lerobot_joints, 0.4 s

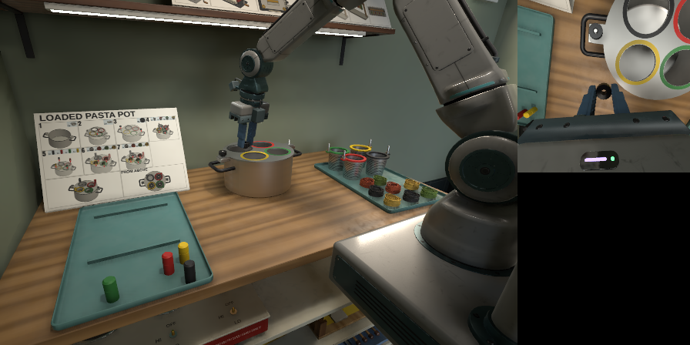R joints -14 30 12 97 -10 44 11, 581 215 1083, 17 6 -98, 33 -94 0, 25. Torso joints 615. Base. Camera -141 531 1308, 83 -42 -38, -44 -90 2
{"j1.pos": -13.6, "j2.pos": 29.7, "j3.pos": 12.2, "j4.pos": 96.8, "j5.pos": -9.5, "j6.pos": 44.1, "j7.pos": 10.8, "grip.pos": 23, "t1.pos": 615.4, "forward.pos": 0.0, "left.pos": 0.0, "turn_left.pos": 0.0}

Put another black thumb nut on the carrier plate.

{"j1.pos": -5.6, "j2.pos": 31.5, "j3.pos": 9.1, "j4.pos": 91.0, "j5.pos": -7.1, "j6.pos": 47.8, "j7.pos": 7.8, "grip.pos": 0, "t1.pos": 615.4, "forward.pos": 0.0, "left.pos": 0.0, "turn_left.pos": 0.0}
